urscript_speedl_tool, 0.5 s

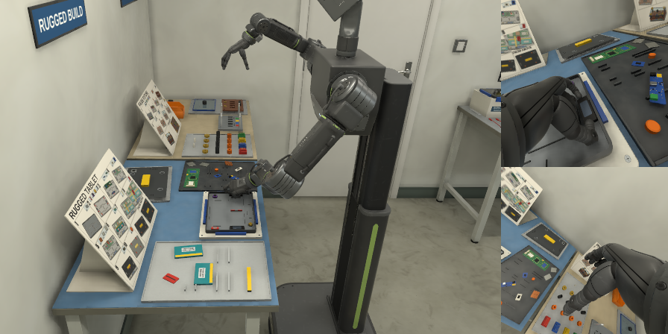R -49 412 1712, 0 100 0, -100 0 -5, 81, tips 13 -10 103, 18 89 104, 3 89 105, -11 90 102, -24 88 86. L -29 856 1423, -6 89 44, 100 3 8, 29, tips 13 -12 91, 13 -70 92, 6 -38 52, -9 -35 47, -18 -35 43. Base. Camera 875, 1 46 89, 100 -3 0

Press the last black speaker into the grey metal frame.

speedl(in_tool([0.000, 0.000, 0.000, 0.00, 0.00, 0.00]), a=5) # right
rq_move(0) # right
set_thumb([0.000, 0.000, 0.000]) # right
set_index([0.000, 0.000, 0.000]) # right
set_middle([0.000, 0.000, 0.000]) # right
set_ring([0.000, 0.000, 0.000]) # right
set_little([0.000, 0.000, 0.000]) # right
speedl(in_tool([-0.002, -0.002, 0.002, -0.05, 0.12, -0.04]), a=5) # left
rq_move(210) # left
set_thumb([0.003, 0.001, 0.001]) # left
set_index([0.000, 0.000, 0.000]) # left
set_middle([0.000, 0.000, 0.000]) # left
set_ring([-0.001, -0.002, 0.000]) # left
set_little([0.000, 0.000, 0.000]) # left
set_base([0.000, 0.000, 0.000])
